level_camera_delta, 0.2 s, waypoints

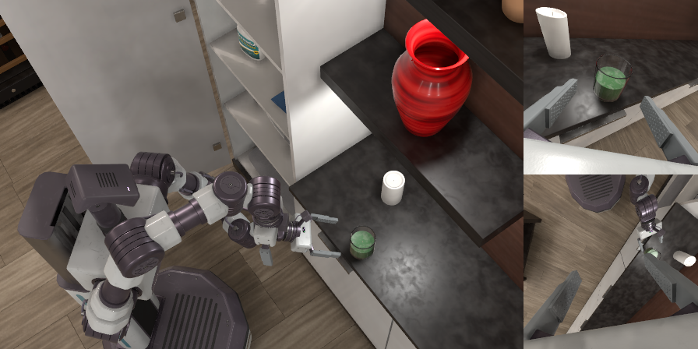R -113 1515 664, 0 100 0, 19 0 98, 104. L 47 1942 851, 90 43 1, 2 0 -100, 104. Camera 2037, -8 87 49, 100 9 0

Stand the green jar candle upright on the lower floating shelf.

R500500500500500500500 L515506500
